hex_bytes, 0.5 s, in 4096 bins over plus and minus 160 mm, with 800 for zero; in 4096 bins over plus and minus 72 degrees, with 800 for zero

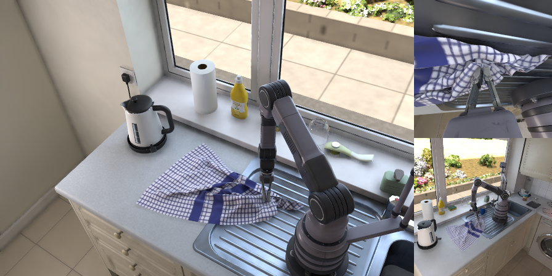R 141 1253 895, -2 94 -33, 99 -3 -12, 2. Camera 1272, -5 71 70, 100 7 0

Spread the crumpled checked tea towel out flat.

80E80C8077FD80C802D05
